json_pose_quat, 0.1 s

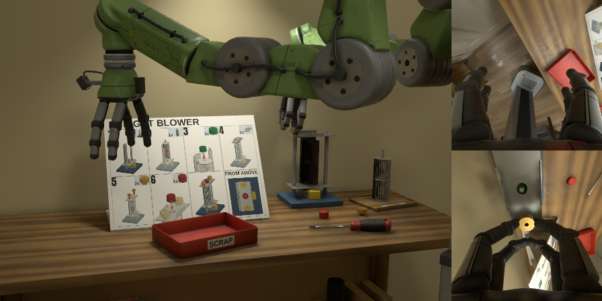R 604 -372 1079, 9 11 -99, -78 63 0, 19, tips 19 -17 146, 18 18 146, -18 6 143, -18 -4 142. L 516 279 1113, 0 0 -100, 45 -89 0, 126, tips 18 74 147, 18 -74 147, -18 -74 147, -18 74 147. Base. Camera -372 916 1298, 68 -71 -18, -72 -69 0
{"right": {"position": [0.604, -0.372, 1.079], "rotation": [0.067, -0.431, 0.900, 0.030], "gripper": 0.019, "thumb": [0.019, -0.017, 0.146], "index": [0.018, 0.018, 0.146], "middle": [-0.018, 0.006, 0.143], "ring": [-0.018, -0.004, 0.142]}, "left": {"position": [0.516, 0.279, 1.113], "rotation": [0.001, 0.973, 0.229, -0.001], "gripper": 0.126, "thumb": [0.018, 0.074, 0.147], "index": [0.018, -0.074, 0.147], "middle": [-0.018, -0.074, 0.147], "ring": [-0.018, 0.074, 0.147]}, "base": [0.000, 0.000, 0.000]}

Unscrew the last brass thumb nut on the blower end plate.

{"right": {"position": [0.596, -0.368, 1.079], "rotation": [0.056, -0.645, 0.760, 0.046], "gripper": 0.005, "thumb": [0.018, 0.010, 0.132], "index": [0.018, -0.021, 0.124], "middle": [-0.018, -0.020, 0.127], "ring": [-0.018, 0.022, 0.125]}}
